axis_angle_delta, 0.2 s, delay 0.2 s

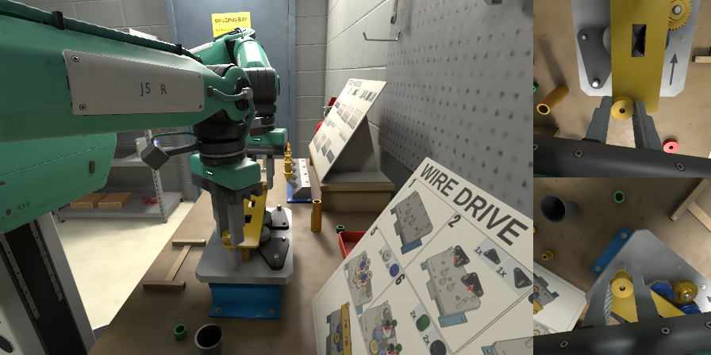R 527 -44 148, 0 0 -100, -87 50 0, 25. L 516 167 147, 0 0 -100, -100 -4 0, 25. Base. Camera 693 -382 379, -27 89 -36, 96 28 -4

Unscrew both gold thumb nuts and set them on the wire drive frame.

right position: 0.0 0.0 0.0; rotation: -0.08 0.37 -0.92 0.2; gripper: 4.0
left position: 0.1 0.0 0.1; rotation: 0.80 0.05 -0.60 0.9; gripper: 4.0
base: 0.0 0.0 0.0
